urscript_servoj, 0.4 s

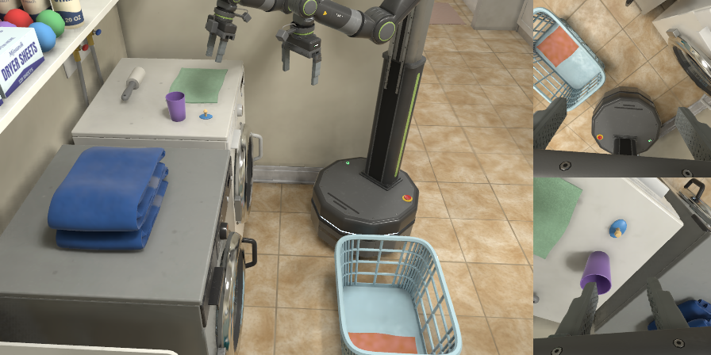R joints 38 10 74 7 -91 11, 679 -250 1079, 35 -3 -93, 9 100 0, 49. L joints 46 -9 72 -2 -116 15, 603 82 1112, 0 0 -100, 0 -100 0, 110. Torso joints 945. Camera 1517 951 1751, -51 -57 -64, -74 67 0
servoj([0.6692, 0.1728, 1.2929, 0.1257, -1.5831, 0.1941]) # right
rq_move(141) # right
servoj([0.7998, -0.1498, 1.2618, -0.0404, -2.0267, 0.2662]) # left
rq_move(0) # left
set_torso([0.945])

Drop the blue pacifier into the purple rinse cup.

servoj([0.6010, 0.1577, 1.3186, 0.0556, -1.3506, 0.2358]) # right
rq_move(153) # right
servoj([0.8002, -0.1496, 1.2606, -0.0403, -2.0259, 0.2662]) # left
